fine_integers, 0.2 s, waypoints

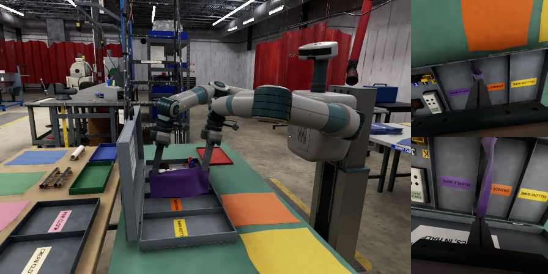R 784 87 141, 21 1 -98, -2 100 0, 2. L 583 86 142, 21 0 -98, -1 100 0, 2. Base. Camera 777 1123 537, -18 -95 -24, -98 18 2
78354,8747,14146,-239,29282,52,241,58337,8595,14228,-100,29335,25,247,0,0,0

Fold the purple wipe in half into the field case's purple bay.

78421,8253,14125,-237,29267,57,362,58357,8074,14126,-95,29338,24,364,0,2,-1
